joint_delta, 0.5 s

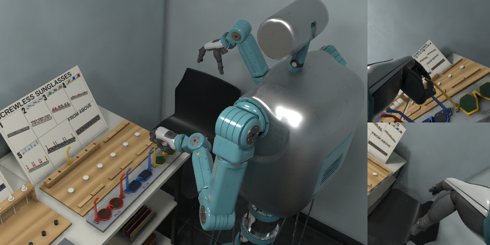R joints 35 10 -12 119 9 -112 16, 485 -201 309, 0 0 -100, 100 0 0, 96, tips 15 -12 123, 21 106 124, 4 106 125. L joints -6 14 -34 115 -50 -59 64, 429 158 135, 50 10 -86, -83 -21 -51, 0, tips 18 -36 106, 19 -54 108, 6 -45 63. Torso joints 425. Base. Camera -411 990 1264, 49 -58 -65, -72 -69 7

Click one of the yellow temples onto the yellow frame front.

L499499500488494508510501t501497499i501504498m500500500 B500500500
